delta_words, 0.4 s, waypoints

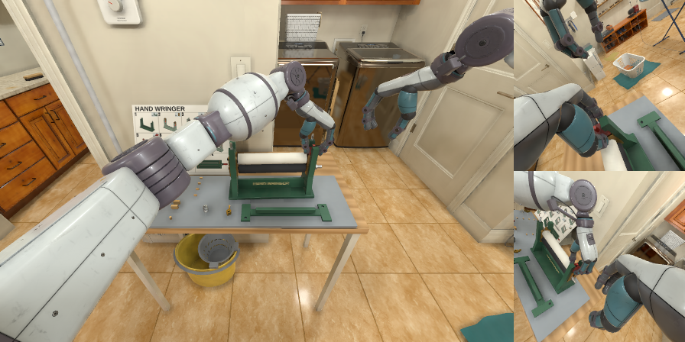R 350 263 532, 1 100 0, -45 0 89, 48, tips 21 24 153, 34 93 155, 10 92 155. L 198 383 615, -2 100 0, -100 -2 -5, 23, tips 22 -34 153, 33 -78 155, 10 -78 154. Base. Head -4 38. Camera 589, 0 62 79, 100 0 0

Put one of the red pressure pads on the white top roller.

R right 0 close 1t500501500m500500500 L right 1 down 3 tipaway 0 close 14t504462485i497521492m497518492 B500499500
